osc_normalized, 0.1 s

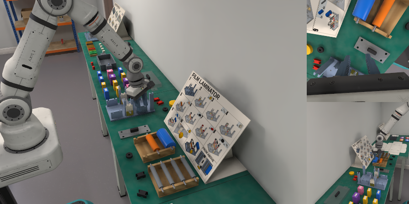R 555 7 142, 13 -1 -99, -88 -46 -11, 38. Base. Camera 205 -889 789, 35 76 -55, 90 -43 -3

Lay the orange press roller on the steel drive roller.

[-0.008, -0.140, -0.037, 0.016, 0.035, -0.134, 0.32, 0.000, 0.000, 0.000]
